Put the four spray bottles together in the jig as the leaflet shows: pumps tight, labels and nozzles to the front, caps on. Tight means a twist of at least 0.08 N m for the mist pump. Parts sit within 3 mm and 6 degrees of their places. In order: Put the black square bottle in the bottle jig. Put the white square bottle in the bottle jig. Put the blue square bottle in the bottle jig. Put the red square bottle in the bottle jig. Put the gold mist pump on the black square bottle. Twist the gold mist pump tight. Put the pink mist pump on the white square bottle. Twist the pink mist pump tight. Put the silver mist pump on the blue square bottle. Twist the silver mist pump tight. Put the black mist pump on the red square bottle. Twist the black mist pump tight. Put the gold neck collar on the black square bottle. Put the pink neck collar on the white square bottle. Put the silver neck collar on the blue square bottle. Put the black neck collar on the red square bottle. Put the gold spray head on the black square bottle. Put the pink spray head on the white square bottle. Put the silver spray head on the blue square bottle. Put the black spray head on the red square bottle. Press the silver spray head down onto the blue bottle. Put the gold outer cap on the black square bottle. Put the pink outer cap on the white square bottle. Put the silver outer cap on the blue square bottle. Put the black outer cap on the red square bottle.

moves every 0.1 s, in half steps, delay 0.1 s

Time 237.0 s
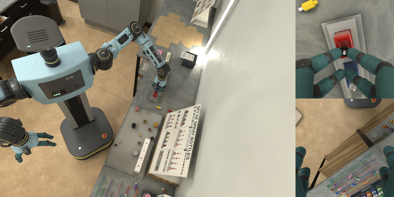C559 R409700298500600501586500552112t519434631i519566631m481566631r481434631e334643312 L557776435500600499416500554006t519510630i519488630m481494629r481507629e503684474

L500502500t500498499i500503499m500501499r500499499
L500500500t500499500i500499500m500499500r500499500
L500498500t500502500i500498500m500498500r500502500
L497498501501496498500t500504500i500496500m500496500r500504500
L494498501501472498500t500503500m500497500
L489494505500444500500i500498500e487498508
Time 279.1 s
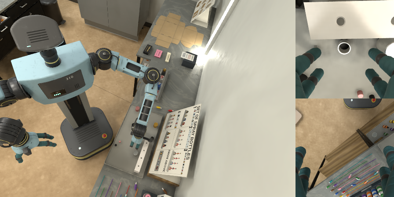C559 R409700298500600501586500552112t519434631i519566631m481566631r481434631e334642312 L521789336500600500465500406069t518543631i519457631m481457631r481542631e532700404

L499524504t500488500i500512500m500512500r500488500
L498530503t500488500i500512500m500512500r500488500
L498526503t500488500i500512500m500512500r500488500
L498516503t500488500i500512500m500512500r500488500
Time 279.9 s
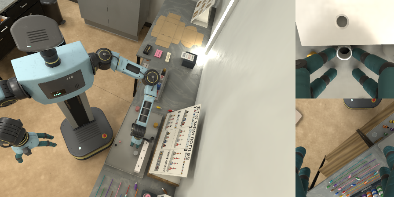C559 R409700298500600501586500552112t519434631i519566631m481566631r481434631e334642312 L520794337500600500465500406020t518517632i519481631m481481631r481519631e531703403

L500498500t500497499i500503499m500503499r500497499
L500486500t500494497i500509497m500507497r500493497
L499470502t500491496i500513495m500511495r500489495
L499442504i500514495m500510496r500490496
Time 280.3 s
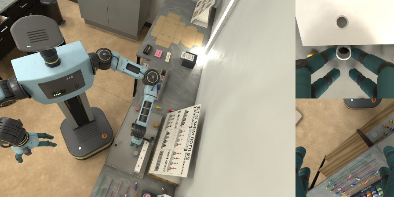C559 R409700298500600501586500552112t519434631i519566631m481566631r481434631e334642312 L521793337500600500465500406017t518515631i519481631m481487630r481513630e531703403

L500414512i500514495
L505386525
L510366540
L516358559
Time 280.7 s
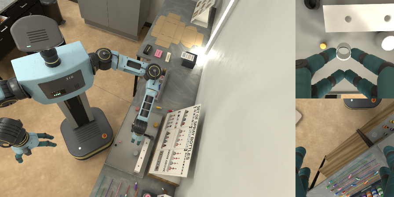C559 R409700298500600501586500552112t519434631i519566631m481566631r481434631e334642312 L521778339500600499465500406017t518515631i519482631m481493627r481507627e533698409

L521358574
L525366589
L528372600
L531382609
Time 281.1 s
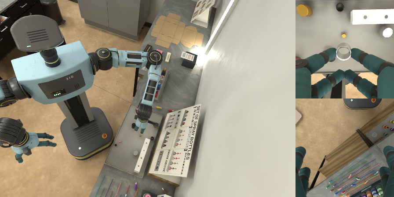C559 R409700298500600501586500552112t519434631i519566631m481566631r481434631e334642312 L525755351500600499465499406017t518515631i519482631m481493627r481507627e534690425

L533390617
L536400624e455496616
L537408632e447506613
Re502504501 L538420638e436518609
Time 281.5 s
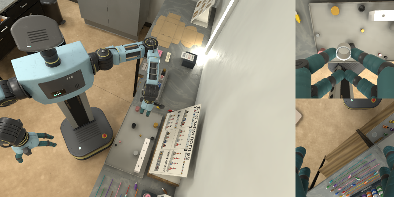C559 R410700298500600501586500552112t519434631i519566631m481566631r481434631e334642312 L531737370501600499465499406017t518515631i519482631m481493627r481507627e528686445

L540430643
L540442646503498502500
L541454652e415502585
Re501494498 L542470655e402476584
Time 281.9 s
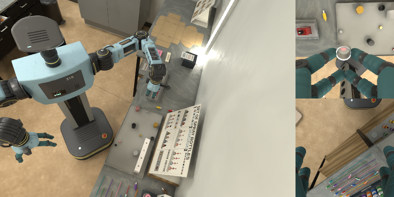C559 R410700298500600501586500552112t519434631i519566631m481566631r481434631e334643313 L538725394500600499465499406017t518515631i519482631m481493627r481507627e516689463

Re501498498 L542484657e393450578
L544504658e393438564
L545522654e403450549
L543548646e419474535
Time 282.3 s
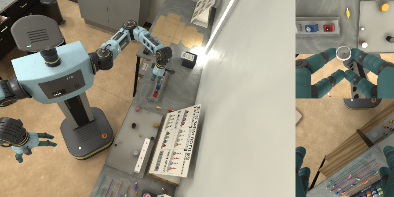C559 R410700298500600501586500552112t519434631i519566631m481566631r481434631e334642312 L545724420499600499466499406017t518515631i519482631m481493627r481507627e499684477

L540572636e435494526
L533600617e455512518
L528622600
L519638577
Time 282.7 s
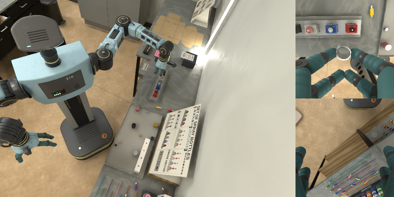C559 R410700298500600501586500552112t519434631i519566631m481566631r481434631e334643312 L552737441499600499466499406017t518515631i519482631m481493627r481507627e488681481

L513646557i500515494e502526501
L507636536
L503620521
L500590512
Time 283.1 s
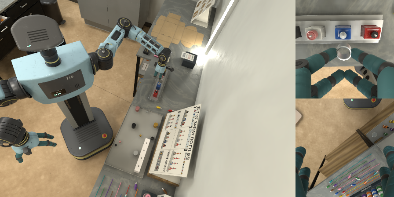C559 R410700298500600501586500552112t519434631i519566631m481566631r481434631e334642312 L554760450499600500466499406016t518515631i519482631m481493627r481507627e487685482

L497564505
L497536501
L497516501
hold
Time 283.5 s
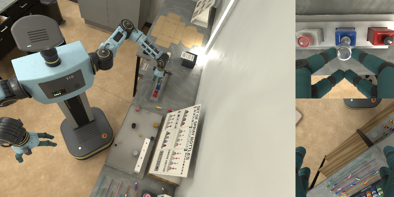C559 R410700298500600501586500552112t519434631i519566631m481566631r481434631e334642312 L554771451499600500465500406016t518515631i519482631m481493627r481507627e490687481

hold
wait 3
L497498498
Le497510501
hold
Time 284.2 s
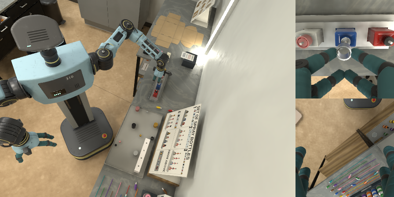C559 R410700298500600501586500552112t519434631i519566631m481566631r481434631e334642312 L554771451500600500465500406016t518515631i519482631m481493627r481507627e490687481

hold
hold
hold
L501508498
L506514494
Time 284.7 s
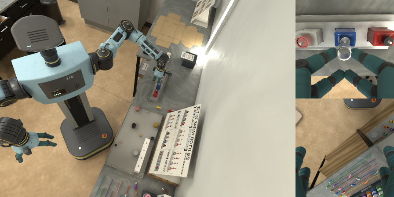C559 R410700298500600501586500552112t519434631i519566631m481566631r481434631e334642312 L554771451500600500465500406016t518515631i519482631m481493627r481507627e490688481

L506518494
L506516494
L501514498
L500514500
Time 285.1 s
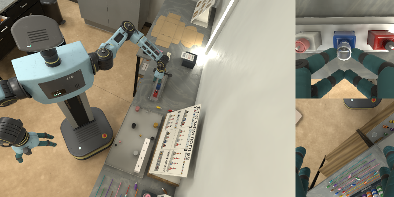C559 R410700298500600501586500552112t519434631i519566631m481566631r481434631e334642312 L555774450499600500465500406016t518515631i519482631m481493627r481507627e492689480

L498516499
L498518499
L497518501
L499518502
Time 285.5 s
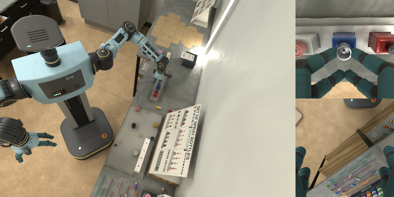C559 R410700298500600501586500552112t519434631i519566631m481566631r481434631e334642312 L556777450499600500465500406016t518515631i519482631m481493627r481507627e493690479

hold
hold
hold
hold
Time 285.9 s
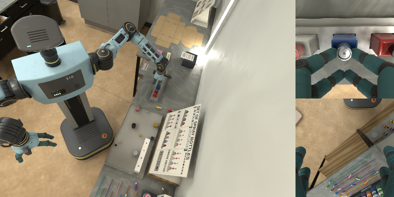C559 R410700298500600501586500552112t519434631i519566631m481566631r481434631e334642312 L556779450500600500465500406016t518515631i519482631m481493627r481507627e494690479

hold
Lt500496499i500507498m500501500r500499500
L497500501t500499500i500499500m500501500r500501500
Lt500502500i500498500m500498500r500502500
L497498501t500504500i500496500m500496500r500504500
L497488501t500511500i500490500m500487502r500513502
L497472498t500520500i500481500m500476503r500524503
L495452485498504499500t500516500i500487500m500478503r500523503e489492505
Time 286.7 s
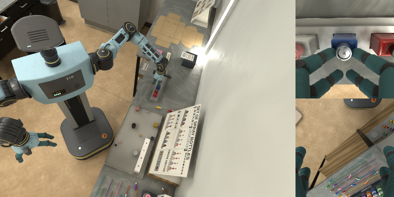C559 R410700298500600501586500552112t519434631i519566631m481566631r481434631e334642312 L556779450500600500465500406027t518520631i519477631m481488628r481512628e493690479

L493438467498512499500m500484502e489490505
L487438429500528500500m500491501r500509501e506488499
L479446393500542500500i500499500e527490489
L475460364500552500500e545496479
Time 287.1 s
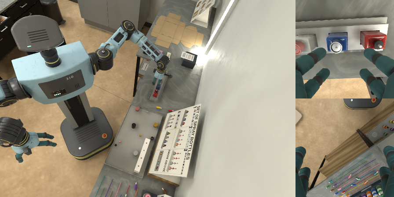C559 R410700299500600500586500552112t519434631i519566631m481566631r481434631e334643312 L555770445500600500460500409055t518536631i519465631m481467631r481534631e492688480

L474472351500556500500r500501500e563502467
L473482345500558500500e577502455
L471486344499560502500e585504444
L471492344499560502500e591506431
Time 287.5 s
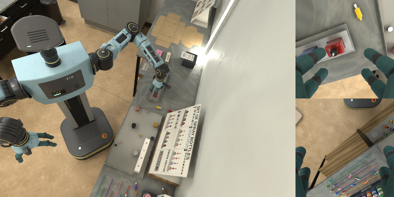C559 R410700298500600500586500552112t519434631i519566631m481566631r481434631e334643312 L551764421501600500433501425055t518536631i519464631m481465631r481536631e501687475

L471494344499560502500e592506419
L471498344498560499500e591506402
L469500343498560499500e588504392
L469504343498560499500
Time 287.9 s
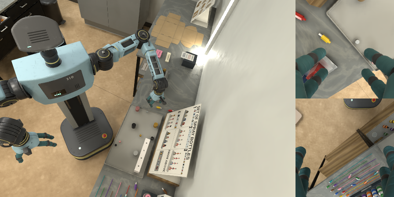C559 R410700298500600500586500552112t519434631i519566631m481566631r481434631e334643312 L547763395500600501412500453056t518536631i519464631m481465631r481536631e517688462

L469506343497560501500
L471508344497560501500
L471510344497560501500
L471512344498560499500e533504352
